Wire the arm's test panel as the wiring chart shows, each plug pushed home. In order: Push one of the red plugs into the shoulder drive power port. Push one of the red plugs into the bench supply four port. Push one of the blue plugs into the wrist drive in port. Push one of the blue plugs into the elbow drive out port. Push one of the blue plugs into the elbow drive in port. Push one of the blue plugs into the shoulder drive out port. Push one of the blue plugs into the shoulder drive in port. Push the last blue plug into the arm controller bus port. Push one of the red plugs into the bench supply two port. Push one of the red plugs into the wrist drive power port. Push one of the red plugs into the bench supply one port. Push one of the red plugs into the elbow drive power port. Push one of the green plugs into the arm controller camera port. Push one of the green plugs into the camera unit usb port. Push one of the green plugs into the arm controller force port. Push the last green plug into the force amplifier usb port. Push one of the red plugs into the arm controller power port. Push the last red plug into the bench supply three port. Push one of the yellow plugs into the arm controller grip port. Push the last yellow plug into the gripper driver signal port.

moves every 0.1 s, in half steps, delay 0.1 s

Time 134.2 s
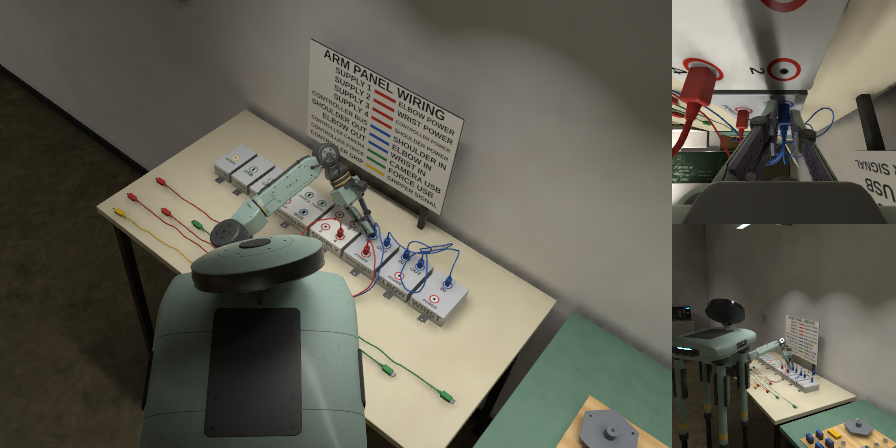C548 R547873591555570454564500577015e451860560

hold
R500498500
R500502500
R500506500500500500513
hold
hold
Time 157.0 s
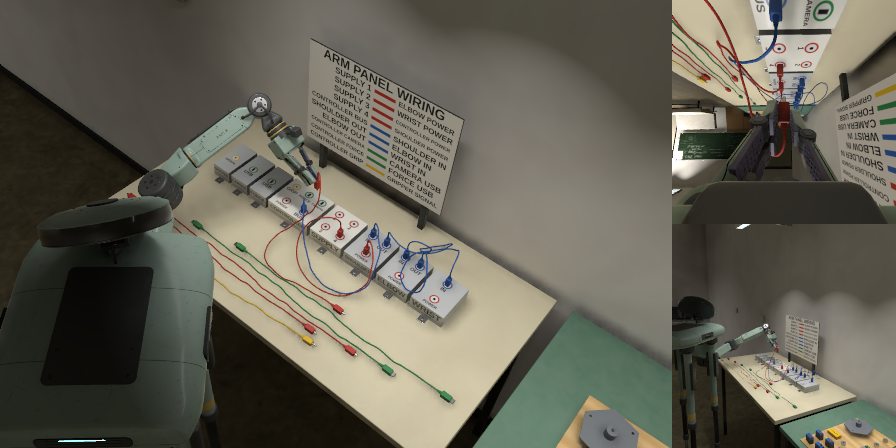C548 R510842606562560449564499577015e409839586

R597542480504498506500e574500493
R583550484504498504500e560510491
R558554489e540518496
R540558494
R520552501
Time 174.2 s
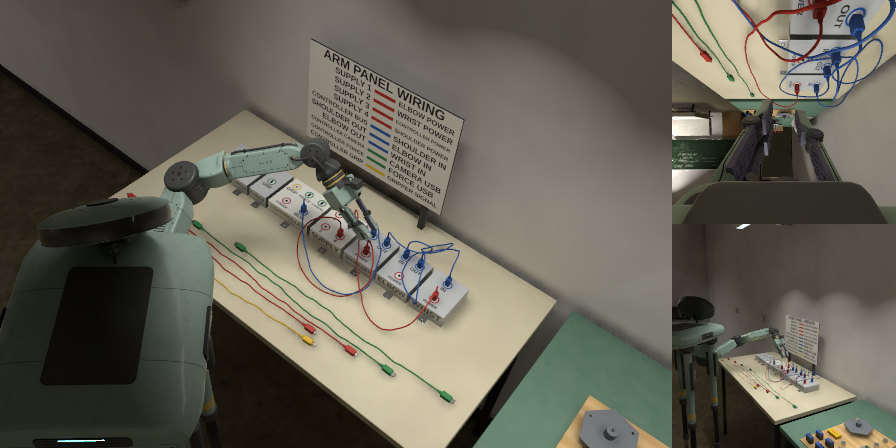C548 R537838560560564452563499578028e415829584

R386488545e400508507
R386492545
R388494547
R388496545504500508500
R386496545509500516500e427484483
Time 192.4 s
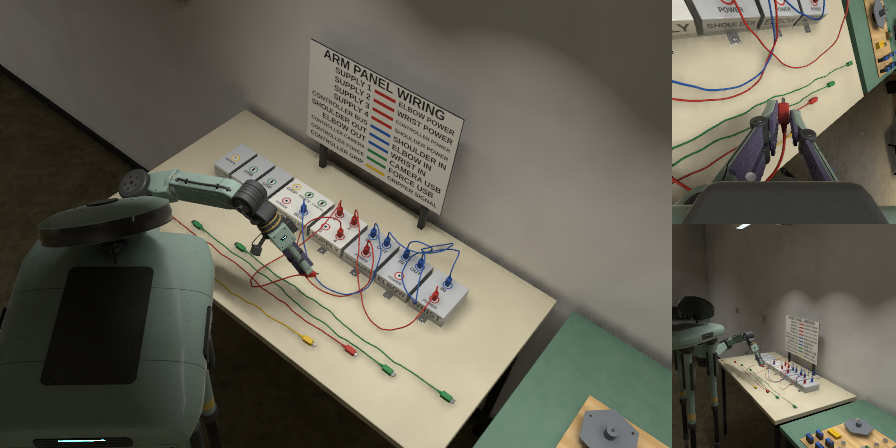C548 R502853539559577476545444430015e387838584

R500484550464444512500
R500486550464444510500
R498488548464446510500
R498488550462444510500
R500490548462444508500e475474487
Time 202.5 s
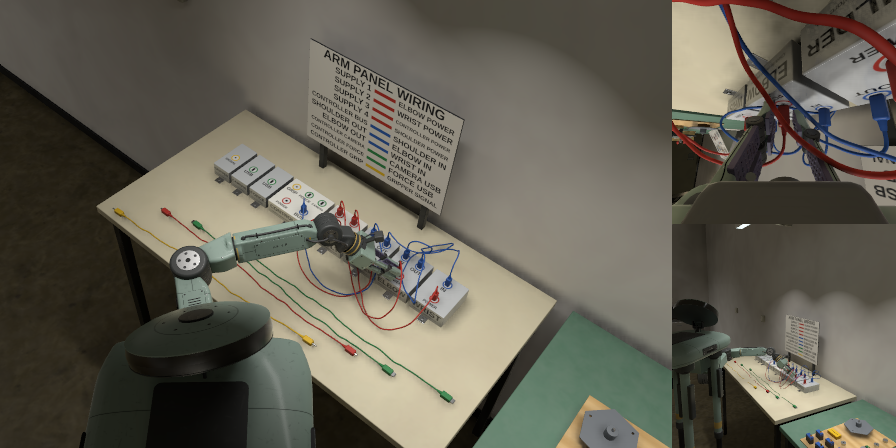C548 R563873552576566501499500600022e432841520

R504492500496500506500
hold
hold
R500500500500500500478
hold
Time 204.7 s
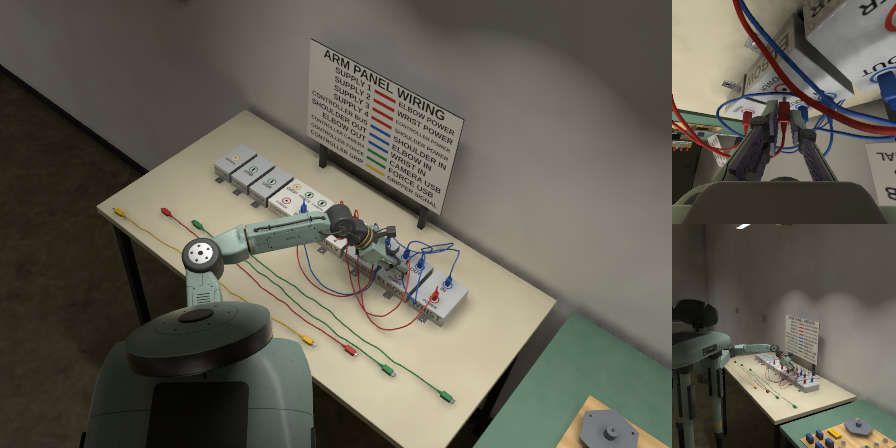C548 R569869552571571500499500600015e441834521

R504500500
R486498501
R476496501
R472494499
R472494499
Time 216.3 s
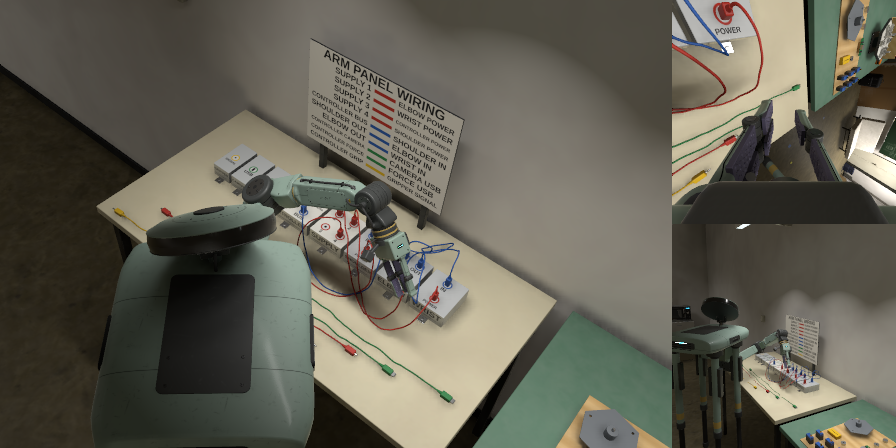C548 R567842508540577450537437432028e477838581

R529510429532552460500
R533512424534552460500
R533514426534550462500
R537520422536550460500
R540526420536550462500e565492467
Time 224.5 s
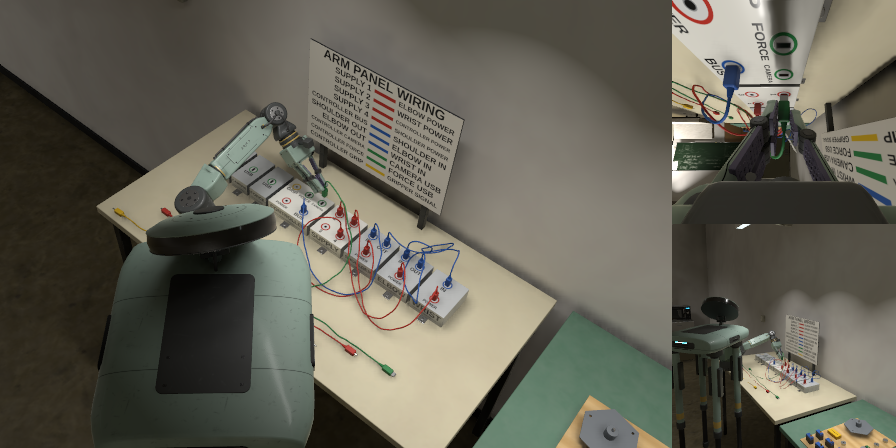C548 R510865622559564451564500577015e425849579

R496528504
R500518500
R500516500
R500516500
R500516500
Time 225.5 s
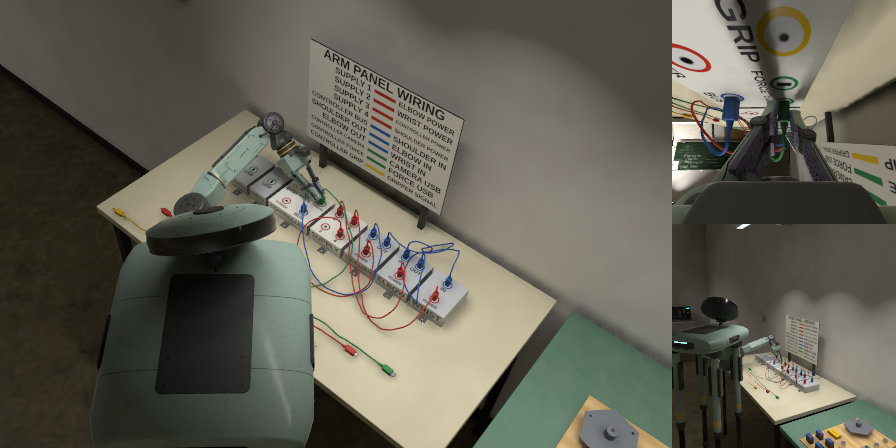C548 R509872622560563451564499577015e424855578

hold
R502510500e498492500
R502498500e498482500
R502496500e500490500
Re500494500
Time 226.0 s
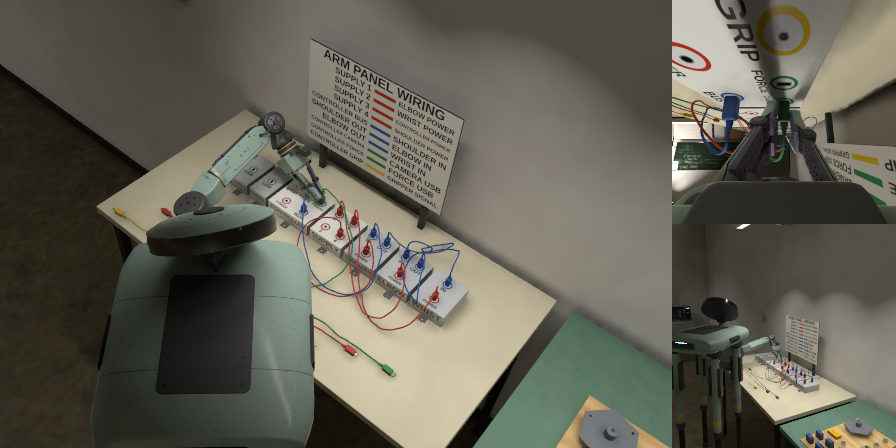C548 R509872622559564451564500577015e424853578

hold
hold
R500502500
R500504500500498500513
R500506500
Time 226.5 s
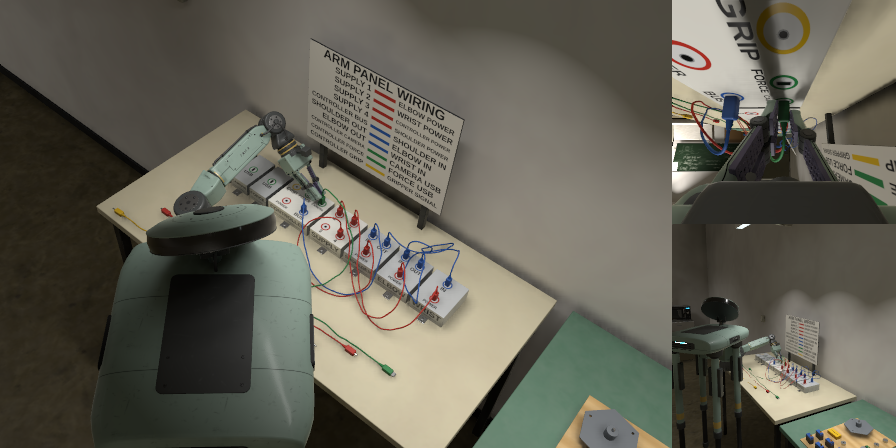C548 R509872622559564451564500577015e424853578

hold
hold
hold
hold
R498496500
R490472506
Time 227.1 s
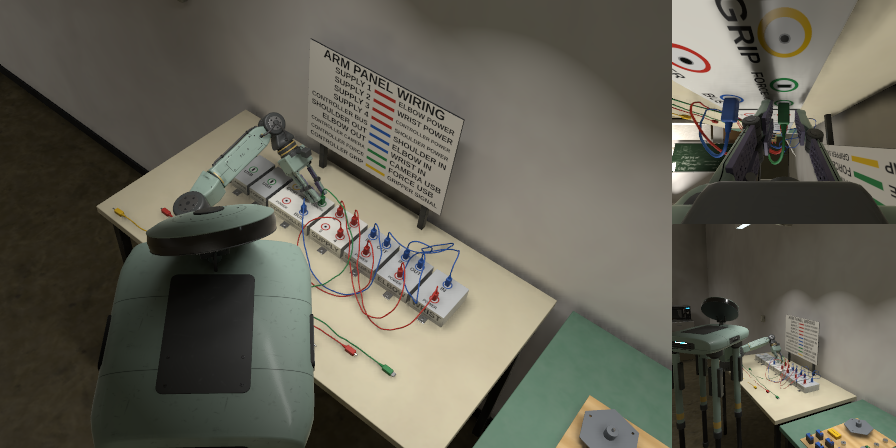C548 R509873622559565452563500577028e424853578

R483446513
R477428513
R472418509
R472416499
R473420487e492456494
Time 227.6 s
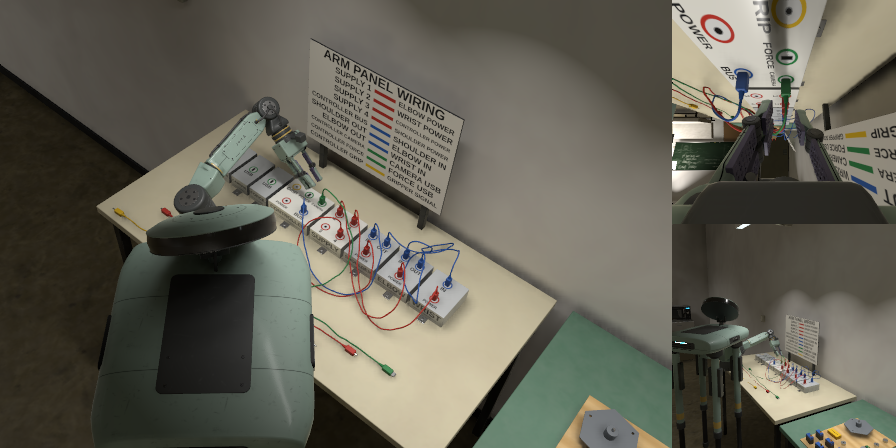C548 R503856625559565452563500577028e425843579

R477432479e484462491
R483446475e484472493
R491468484
R498490494
hold
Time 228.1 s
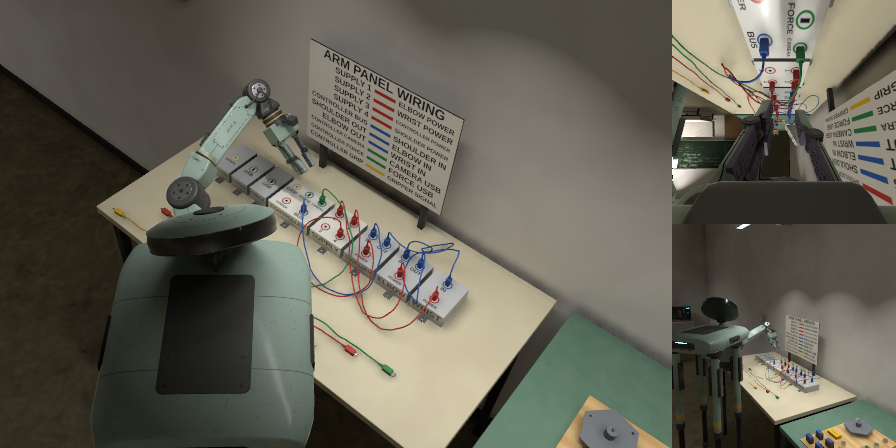C548 R499842620559565452563500577028e422837577

R500502500
hold
hold
B497499500
B489495500
B478489500
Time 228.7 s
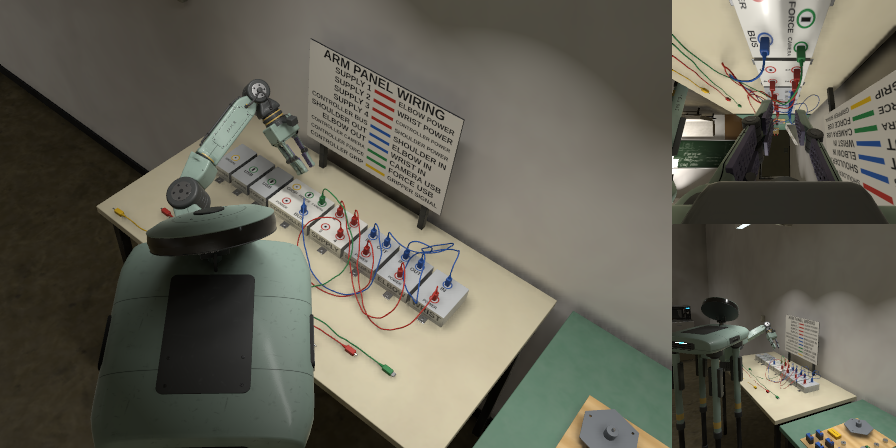C548 R499842620559564452563500577028e423837575

B466482500
B457477500
B451475500
B447473500
B444471500
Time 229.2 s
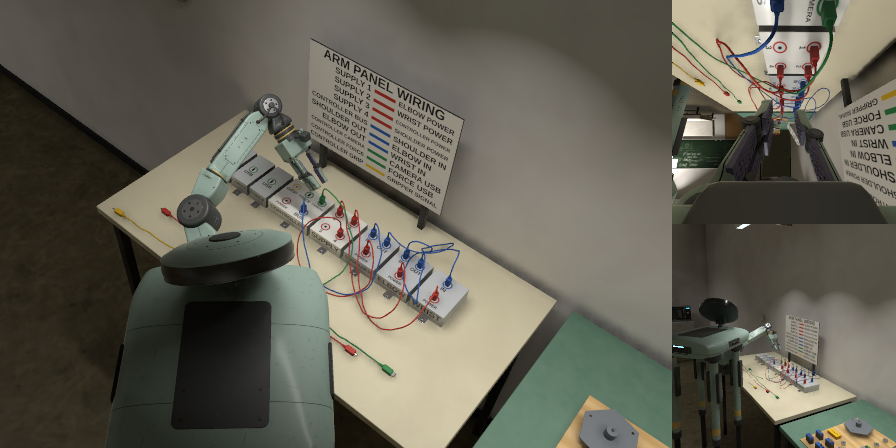C548 R511842599559564451564500577028e436837552

B445471500
B448473500
B453476500
B461480500
B471485500
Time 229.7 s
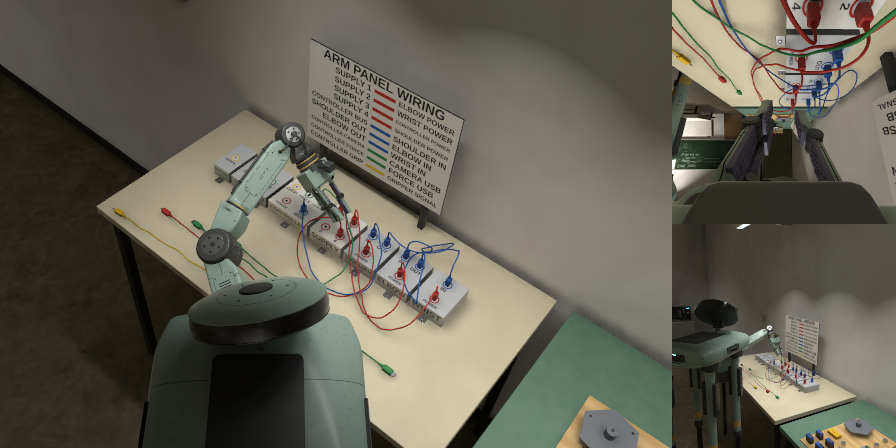C548 R527842571559565452563500577028e451837526

B481490500
hold
hold
hold
hold
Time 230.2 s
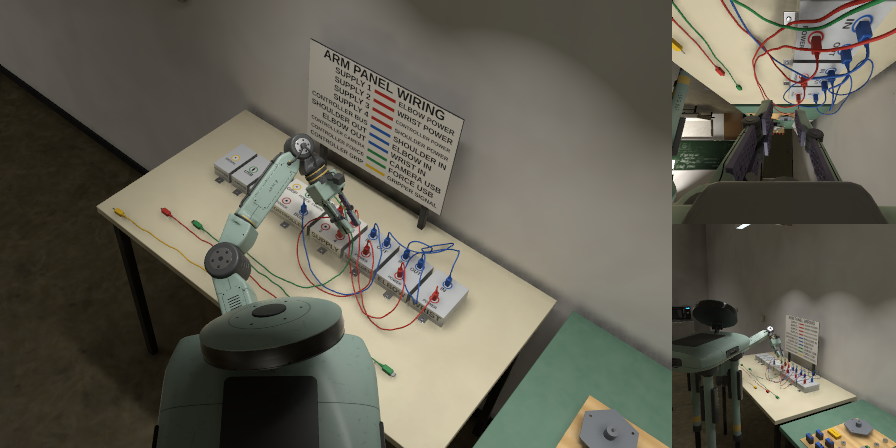C548 R531842565559565452563500577028e454837521

hold
hold
hold
hold
R473498489
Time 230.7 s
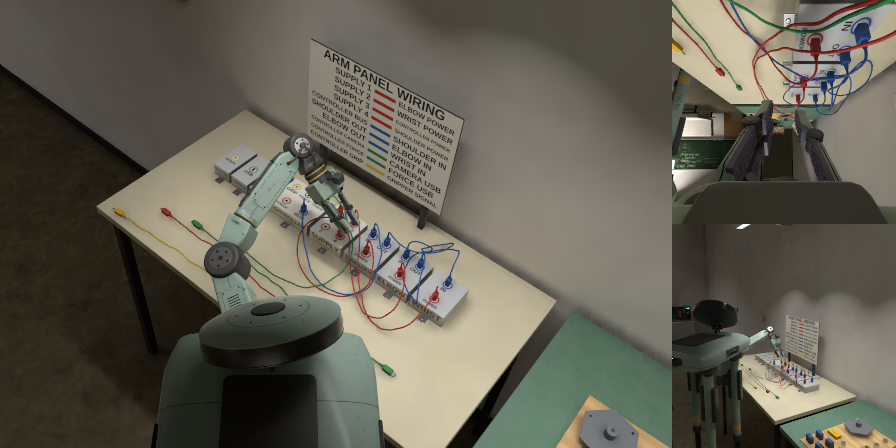C548 R531842565559565452563500577028e454837521

R445496480502500502500
R419494480516500509500
R409494484531498519500e428470455
R401496490543496528500e423452443
R400498495552496534500e421434426
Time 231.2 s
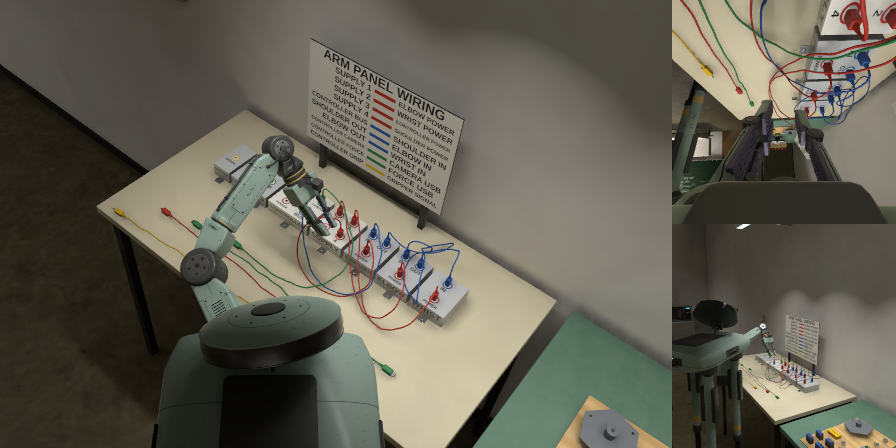C548 R510841560550580468563491578028e437832511

R402502500554494538500e424430415
R410506504552492538500e436448419
R414512510548490542500e451456426
R419516514544488548500e465470444
R421524520539486554500
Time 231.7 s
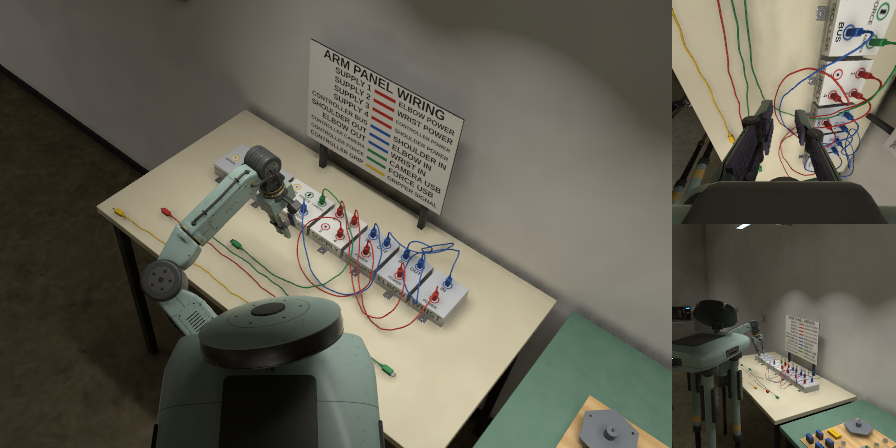C548 R485844562515598515563479575028e420819490

R423530526533486557500
R423544532529490561500
R429556533523492559500
R438570535519494555500e513496513
R455574532516496543500e513508521
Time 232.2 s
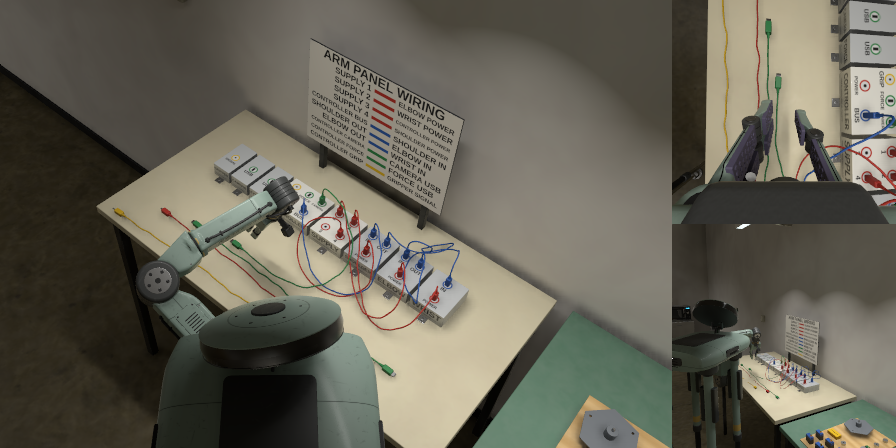C548 R465857570463585538564494577028e421813487

R471576525509498530500
R485568519503500516500
R495558512
R500544508
R502524504
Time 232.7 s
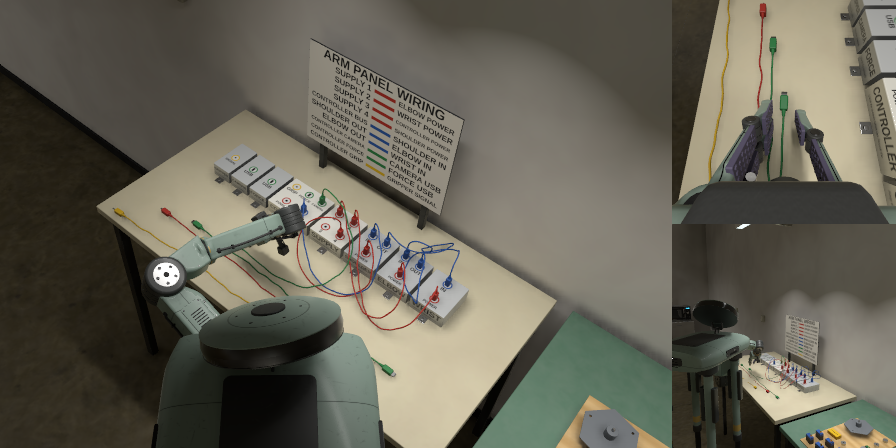C548 R461874575450577541564500577028e422819492

hold
hold
R500500500
R500498500
R496476502500502500500e502482492
R488456507500504500500
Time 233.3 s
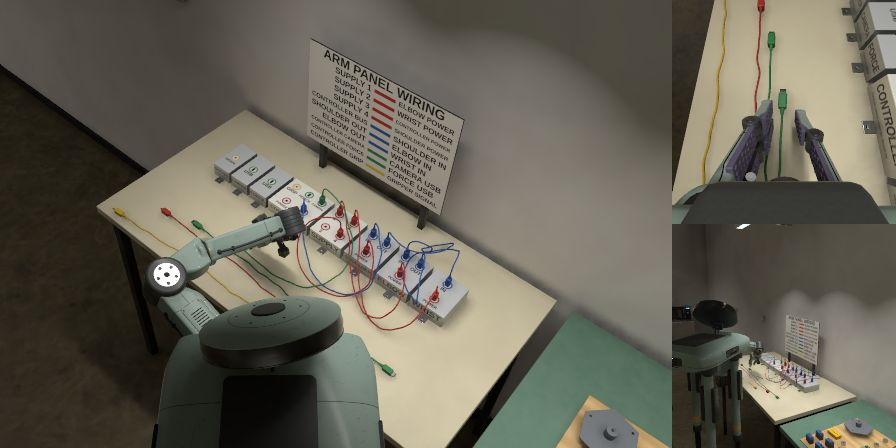C548 R461872575451577541564500577028e422818492

R475474515500504500500
R465506526500506500500
R471530523
R482534511
R494522504
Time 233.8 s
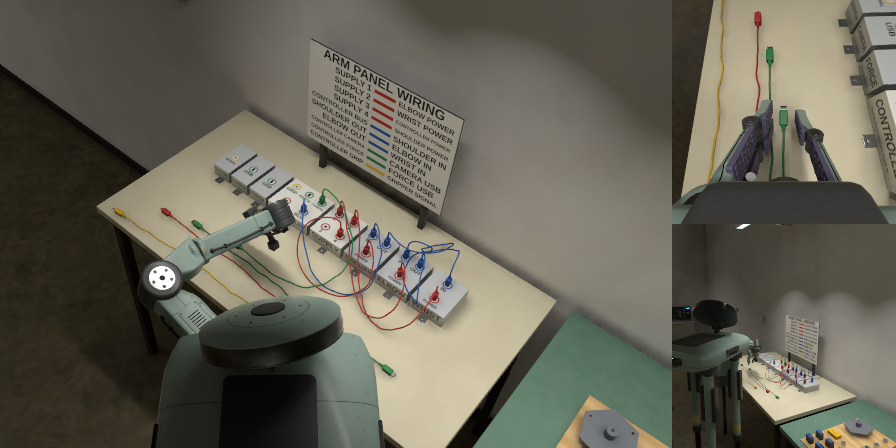C548 R454873580452577543567500574028e420820490

R498508500
hold
hold
R502520500e500502502
R502540498e500510506
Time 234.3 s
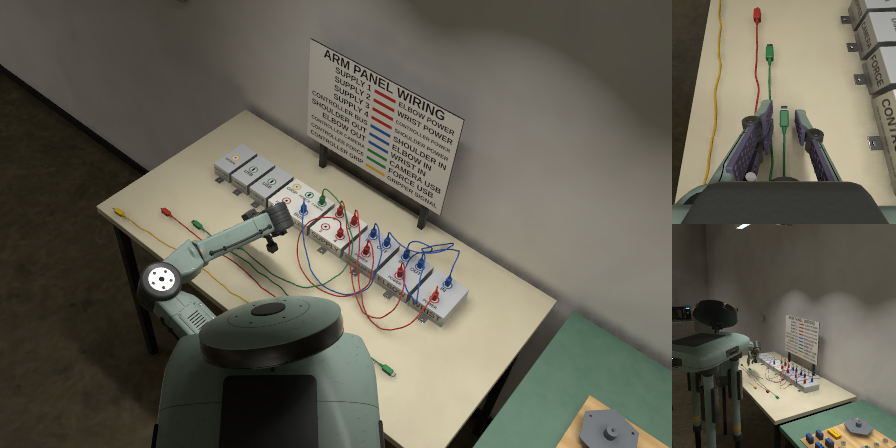C548 R454876580452577543567500574028e419821490

R502546498e498518506
R500540500e498518506
R500530500
R502522500
R500512500
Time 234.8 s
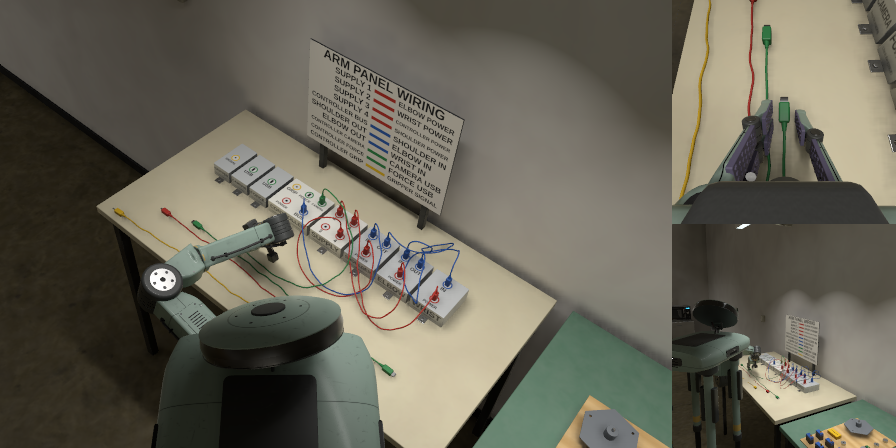C548 R454885580452576543567500574028e419825492

hold
hold
R500508500500500498472
hold
hold
hold
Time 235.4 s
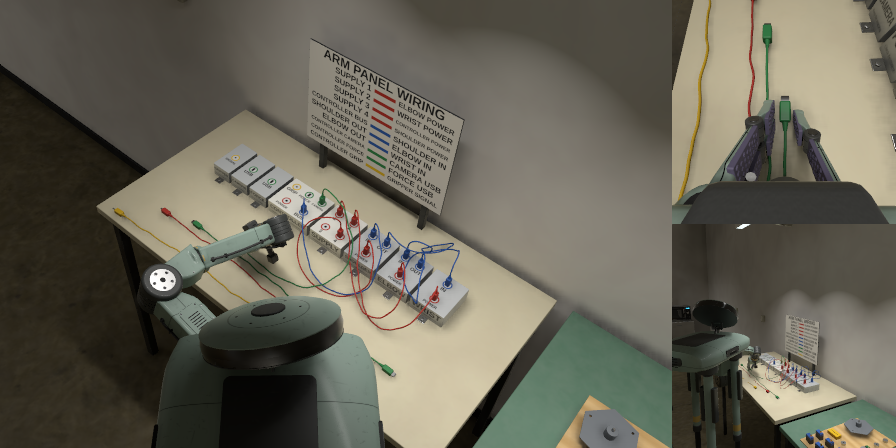C548 R454886579452577543567501575016e419825492

hold
hold
hold
hold
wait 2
R504484502
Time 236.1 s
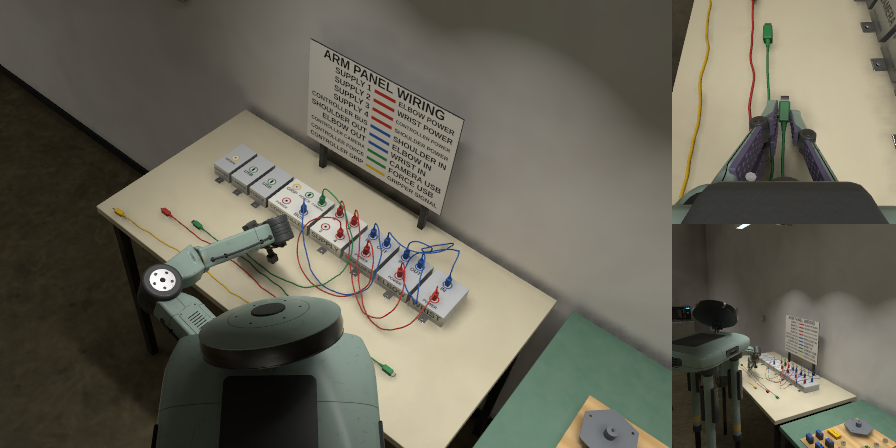C548 R454886579452576543567501575015e419825492

R504464502
R500446500
R498438500e506470492
R498440500e508468492
R500452500e504488498
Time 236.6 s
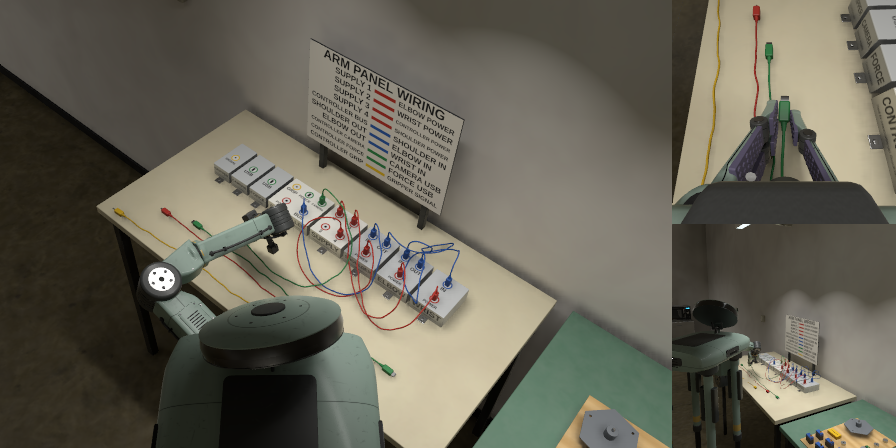C548 R454872580452577543567500574015e420819489

R500472500e500504502
hold
hold
hold
B501500500
B504503500
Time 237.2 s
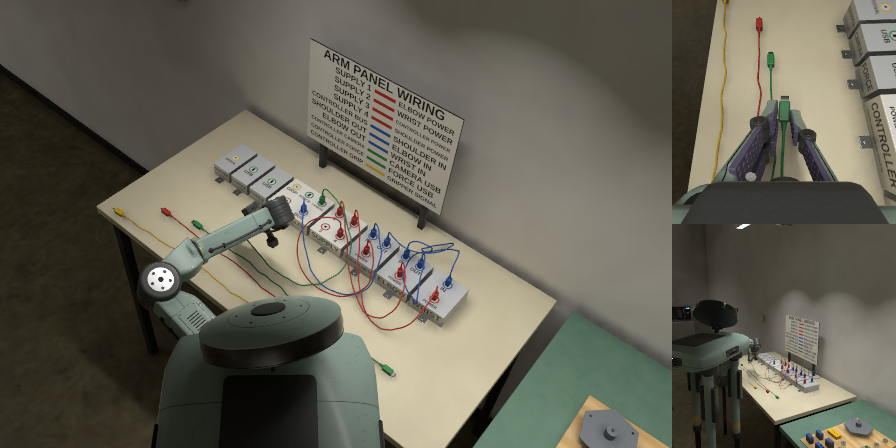C548 R454869580452577543567500574015e419819490

R500500500 B509507500
B516513500
B523518500
B529523500
B535527500
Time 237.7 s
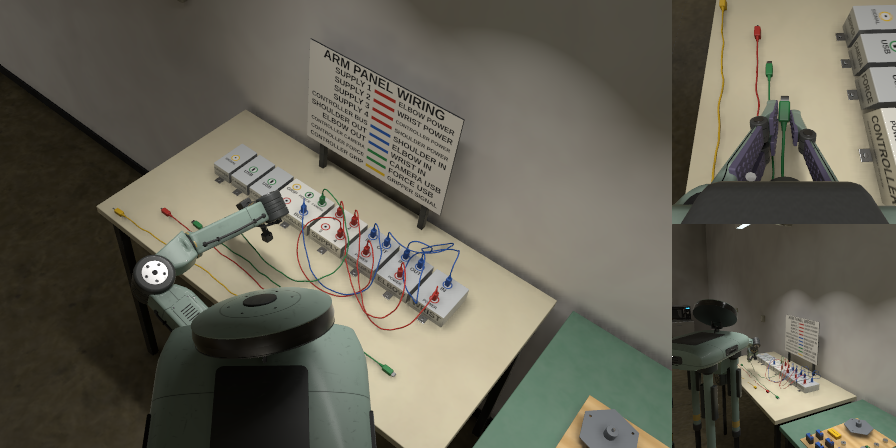C548 R448869587452577543567500574015e411819499

B540531501
B544534501
B547537500
B551539500
B553540500
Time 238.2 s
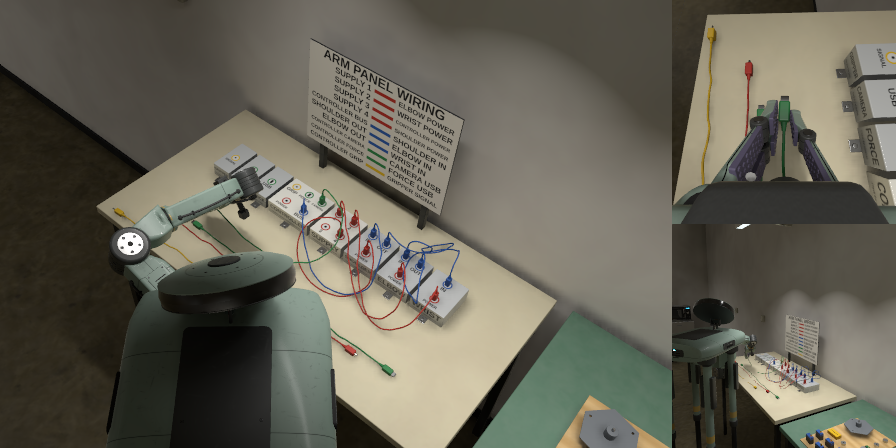C548 R428869610452577543567500574015e391819523

B554542501
B554542501
B555543500
B552541500
B552540500
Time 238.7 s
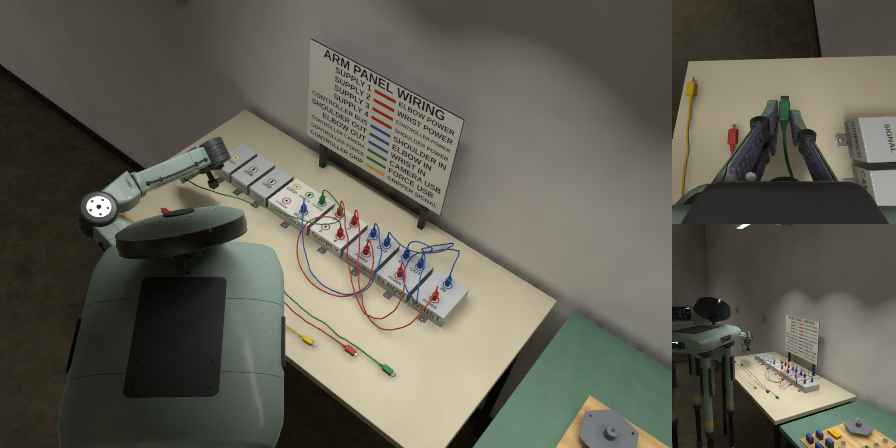C548 R403869638452577543567500575015e366819551

B549538501
B545535501
B541532500
B536528500
B530523500
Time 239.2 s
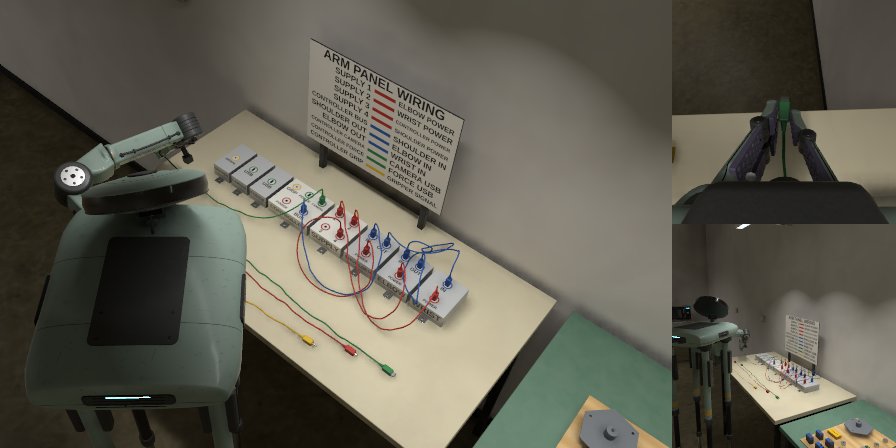C548 R382869662452577543567500575015e346819573

B524518500
B518514500
B511509500
hold
hold
